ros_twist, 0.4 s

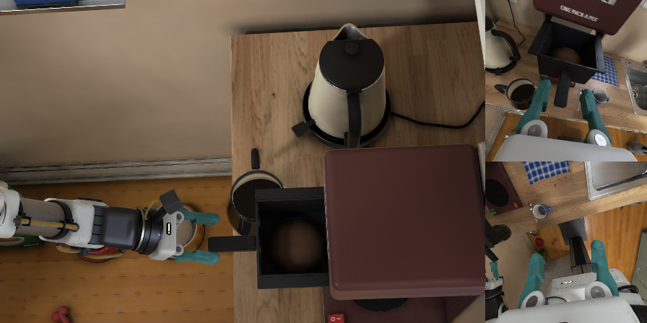R 465 8 455, 0 0 -100, 0 -100 0, 72. L 372 379 292, 85 0 -52, 0 -100 0, 45. Camera 504 64 1439, -6 36 -93, 100 -2 -8

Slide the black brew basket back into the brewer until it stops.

right_twist: {linear: {x: 0.000, y: 0.000, z: 0.000}, angular: {x: 0.00, y: 0.00, z: 0.00}}
right_gripper: {position: 0.072}
left_twist: {linear: {x: 0.023, y: 0.001, z: -0.044}, angular: {x: 0.00, y: -0.09, z: 0.00}}
left_gripper: {position: 0.045}
